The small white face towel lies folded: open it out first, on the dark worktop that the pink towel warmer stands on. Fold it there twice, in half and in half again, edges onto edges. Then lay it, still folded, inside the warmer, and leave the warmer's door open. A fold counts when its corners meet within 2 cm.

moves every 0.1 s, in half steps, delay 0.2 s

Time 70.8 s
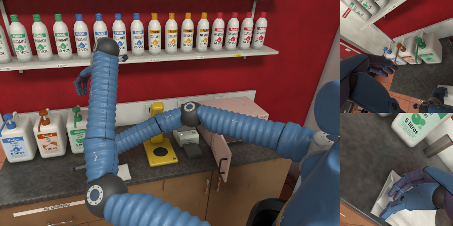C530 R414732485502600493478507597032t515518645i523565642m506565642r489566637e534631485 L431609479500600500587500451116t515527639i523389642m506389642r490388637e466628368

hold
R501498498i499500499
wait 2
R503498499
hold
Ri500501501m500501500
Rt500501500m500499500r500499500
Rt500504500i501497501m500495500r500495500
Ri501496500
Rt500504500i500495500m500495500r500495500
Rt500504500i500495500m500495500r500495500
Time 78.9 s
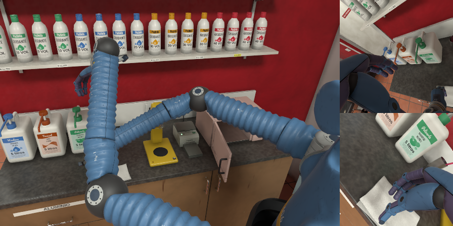C530 R421716483502600498446503584040t514514644i523569642m506569642r490570637e544616498 L431609479500600500587500451116t515527639i523389642m506389642r490388637e466628368

R523486518499462502500
R523486518499462502500e536496533
R526486516501460503500
R525488518502460501500
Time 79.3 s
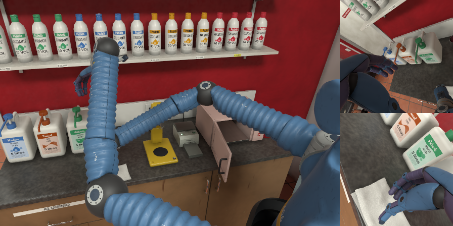C530 R425714488501600499425501566040t514514644i523569642m506569642r490570637e553613507 L431609479500600500587500451116t515527639i523389642m506389642r490388637e466628368

R527490519502462501500
R525490518499462502500
R525492518499462502500e535504526
R527492519500462500500
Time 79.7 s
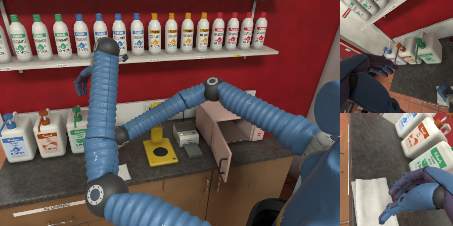C530 R430713492500600501409500542040t514514644i523569642m506569642r490570637e562612515 L431609479500600500587500451116t515527639i523389642m506389642r490388637e466628368

R527492519500460500500
R527494519498460499500
R527496519498462499500
R528494517500462500500
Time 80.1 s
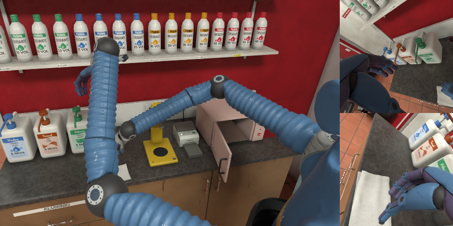C530 R436712497500600501401500514040t514514644i523569642m506569642r490570637e571612521 L431609479500600500587500451116t515527639i523389642m506389642r490388637e466628367

R530496518500462500500e527530519
R530496518498462499500e530534518
R528496517498462499500e528546517
R524496516500466500500e522552515
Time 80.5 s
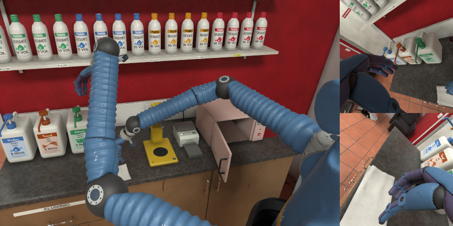C530 R441712501500600500401500487040t514514644i523569642m506569642r490570637e578616525 L431609479500600500587500451116t515527639i523389642m506389642r490388637e466628367

R515492510500476500500e513536510
R511496504500486500500e503522503
R505502498500494500500
R501494498
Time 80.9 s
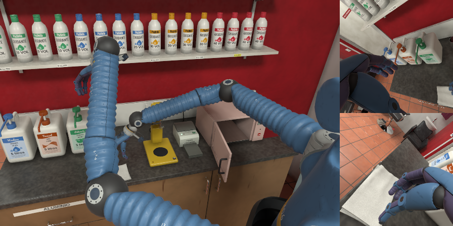C530 R445712504500600500405500469040t514514644i523569642m506569642r490570637e582622528 L431609479500600500587500451116t515527639i523389642m506389642r490388637e466628367

hold
hold
R506512496
R508530497499498502500
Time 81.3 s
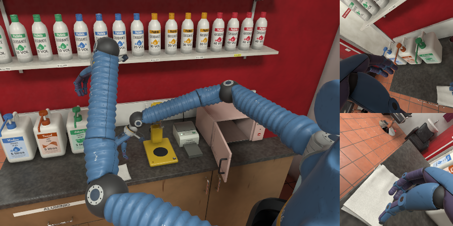C530 R445712504500600500405500468040t514514644i523569642m506569642r490570637e583622528 L431609479500600500587500451116t515527639i523389642m506389642r490388637e466628367

R514556497499498504500
R517574496497496507500e508556501
R517570496
R512552496500498504500
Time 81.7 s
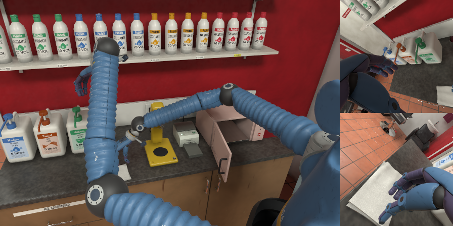C530 R447723504497600499406497467040t514514644i523569642m506569642r490570637e584629529 L431609479500600500587500451116t515527639i523389642m506389642r490388637e466628367

R507536494
R503522497
R501510496
R501504496
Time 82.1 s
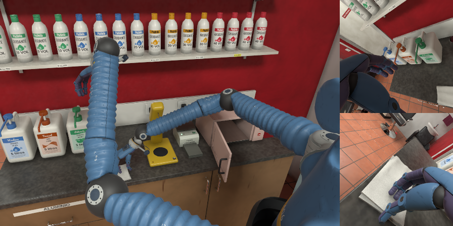C530 R449732504495600499406495466040t514514644i523569642m506569642r490570637e585634529 L431609479500600500587500451116t515527639i523389642m506389642r490388637e466628367

hold
hold
Ri499500500m500500501
R501498496500500500500
hold
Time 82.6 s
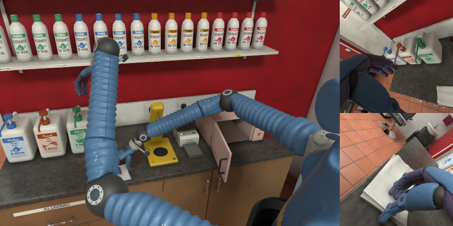C530 R449733504495600498406495466040t514514644i523569642m506569642r490570637e585635529 L431609479500600500587500451116t515527639i523389642m506389642r490388637e466628367

R501498498
R501500498m500501500
R501502496
R501502496
Ri501500500
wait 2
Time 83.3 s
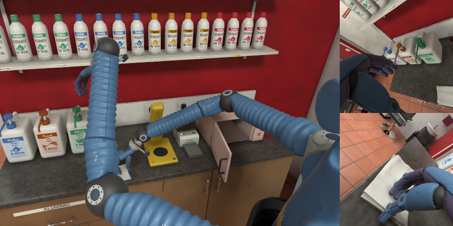C530 R448734504495600498406494466040t514513644i523568642m506568642r490570637e585635529 L431609479500600500587500451116t515527639i523389642m506389642r490388637e466628367

R501502496t500503500i500497500m500497500r500496500
Rt500505500i500496500m500496500r500495500
Ri500496500m500496500r500495500
Rt500505500i500496500m500496500r500495500
Rt500505500i500496500m500496500r500495500
Rt500505500i500496500m500496500r500495500
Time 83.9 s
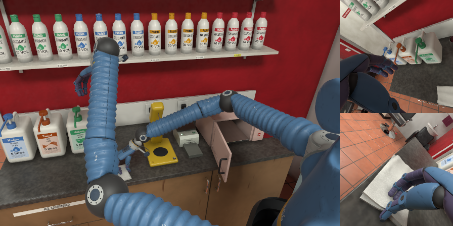C530 R448734503495600498406494466032t515518644i523565642m506565642r490564637e585635528 L431609479500600500587500451116t515527639i523389642m506389642r490388637e466628367

Rt500505500i500496501m500496501r500495500
Rt500505500i500496501m500496501r500495500
Rt500505499i500495500m500496500r500495500
Rt500505500i500494500m500495500r500495500
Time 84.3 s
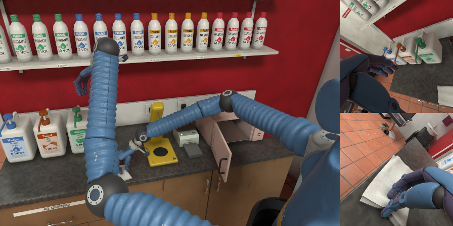C530 R448733503495600498406494466021t515524644i523561643m506560642r490557638e585635528 L431609479500600500587500451116t515527639i523389642m506389642r490388637e466628367

Rt500505500i500494500m500495500r500495500
Rt500505500i500494500r500495500
Ri500494500m500495500r500495500
Ri499499500m500494500r500495500
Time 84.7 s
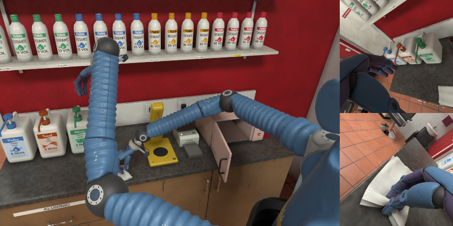C530 R448733503494600498406494466012t515529644i524555643m506555642r490551638e585635528 L431609479500600500587500451116t515527639i523389642m506389642r490388637e466628367

Rt500504499i499499499r500495500
Rt500504499m500494499r500495500
Rt500505499m500499499r500495500
Rt500502500i500498499m500497499r500502500
